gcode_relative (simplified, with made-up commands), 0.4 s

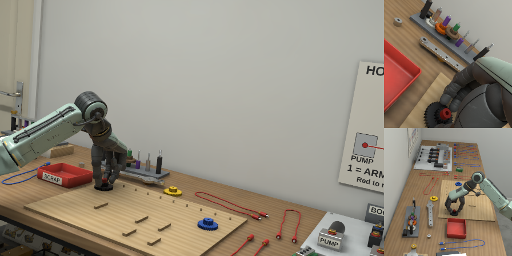R 590 -193 40, 0 0 -100, 99 12 0, 32, tips 19 30 149, 30 82 149, 8 81 149, -13 49 78. Base. Camera -389 -1023 439, 86 48 -17, 50 -86 12

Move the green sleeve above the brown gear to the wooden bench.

G91 G1 X30.5 Y12.8 Z58.3 A0.0 B0.0 C0.0 S30.4
M100 (index) 0.2 -1.0 0.2
